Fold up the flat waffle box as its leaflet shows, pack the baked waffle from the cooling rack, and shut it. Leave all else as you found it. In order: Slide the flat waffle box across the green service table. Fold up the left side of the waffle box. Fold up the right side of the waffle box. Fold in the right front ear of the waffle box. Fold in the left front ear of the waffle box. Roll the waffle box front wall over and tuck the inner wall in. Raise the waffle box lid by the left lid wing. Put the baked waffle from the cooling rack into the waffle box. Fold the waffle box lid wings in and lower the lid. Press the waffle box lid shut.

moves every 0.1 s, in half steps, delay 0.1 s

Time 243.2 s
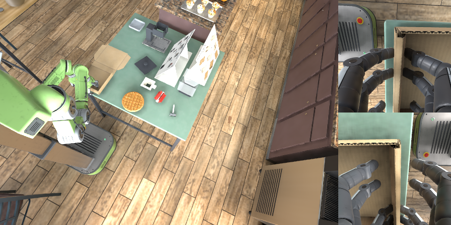C567 R386815415501600504459504409044t518470646i518530646m482529646r482471646e394762338 L360817425502600503541496591009t518519645i518494642m482494642r482519645e308776370

R499524498t500512497i500483496m500484496r500516496
R501520497t500504500i500496500m500496500r500504500
R501514497i500499501m500499501r500501501
R499506498t500508499i500489498m500489498r500511498
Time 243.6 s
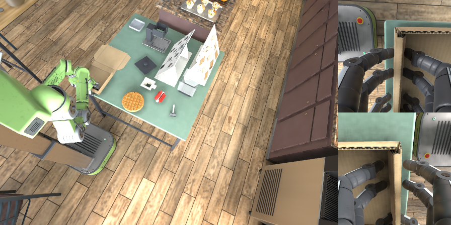C567 R386820415501600504459504409031t518476646i518523645m482522645r482478645e394764337 L360817425502600503541496591009t518519645i518494642m482494642r482519645e308776370

R499502498t500500501i500502501m500502501r500498501
Rt500499501
Rt500499501i500502502m500502502r500498502
Rt500504501i500497501m500497501r500503501
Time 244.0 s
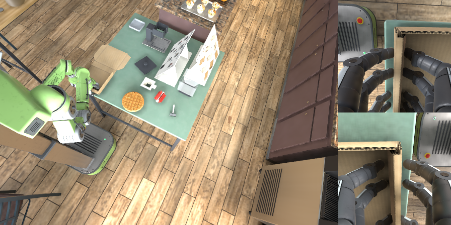C567 R386820415501600504459504409029t518477646i518522646m482522646r482479646e394764337 L360817425502600503541496591009t518519645i518494642m482494642r482519645e308776370

Ri500496500m500496500
R500500496t500505500i500495500m500495500r500505500
Rt500506500i500495500m500495500r500505500
Rt500506500m500495500r500505500
